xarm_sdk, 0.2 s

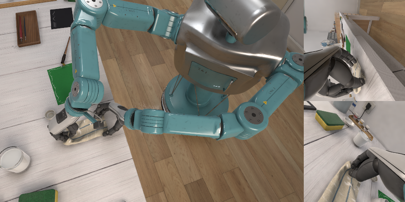R 709 -363 765, 0 1 -100, 73 -69 -1, 0, tips 16 42 122, 21 56 124, 4 56 124. L 627 -286 765, 53 -49 -69, 64 77 -6, 53, tips 15 -13 124, 21 -81 125, 4 -81 125. Camera 840 -50 1430, -49 -16 -86, -42 91 7
right.set_servo_cartesian([708.8, -363.3, 764.8, -179.7, -0.3, 46.7])
right.set_gripper_position(0)
right.move_thumb(15.6, 41.9, 122.4)
right.move_index(21.1, 56.0, 123.9)
right.move_middle(4.0, 55.6, 123.8)
left.set_servo_cartesian([626.7, -285.7, 764.9, -174.9, 46.1, 144.0])
left.set_gripper_position(469)
left.move_thumb(14.9, -13.0, 124.3)
left.move_index(21.2, -81.1, 124.7)
left.move_middle(4.1, -80.8, 125.3)

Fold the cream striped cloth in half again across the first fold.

right.set_servo_cartesian([708.5, -362.9, 768.8, -179.7, -0.3, 46.7])
right.move_thumb(16.5, 48.0, 120.4)
right.move_index(20.8, 51.4, 122.2)
right.move_middle(4.1, 54.7, 123.7)
left.set_servo_cartesian([627.1, -285.4, 763.4, -175.3, 46.0, 143.7])
left.set_gripper_position(467)
left.move_thumb(14.9, -13.2, 124.3)
left.move_index(22.2, -80.1, 125.7)
left.move_middle(4.2, -80.9, 125.3)
